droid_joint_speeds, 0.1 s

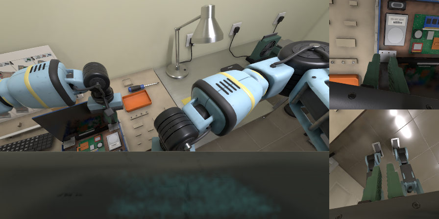R joints 100 13 -103 132 -100 81 -61, 227 -22 972, 0 0 -100, 0 -100 0, 11. L joints 89 47 -90 112 -97 90 81, 392 219 949, -11 6 -99, -26 96 9, 15. Torso joints 502. Base. Head 0 54. Camera 106 0 1417, 58 0 -81, 0 -100 0

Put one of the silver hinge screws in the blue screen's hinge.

[0.00, 0.00, 0.00, 0.00, 0.00, 0.00, 0.00, 0.90, -0.05, -0.26, -0.07, -0.21, -0.10, -0.06, -0.64, 0.86, 0.000, 0.000, 0.000, 0.00, 0.00, 0.00]
